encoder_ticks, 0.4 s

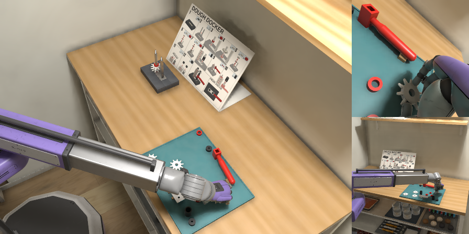R joints 60 82 255 28 -56 -51, 526 -652 24, 0 0 -100, 94 -33 0, 15, tips 17 23 104, 17 73 105, 7 33 79, -8 29 72, -17 32 64. Torso joints 708. Base. Camera 29 -940 1172, 45 44 -78, 70 -71 0
2728,2981,255,2368,1414,1464,15,17,23,104,17,73,105,7,33,79,-8,29,72,-17,32,64,708,0,0,2048

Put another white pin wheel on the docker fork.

2728,2985,255,2367,1410,1467,0,17,26,103,18,70,104,7,33,78,-8,29,70,-17,31,65,708,0,0,2048
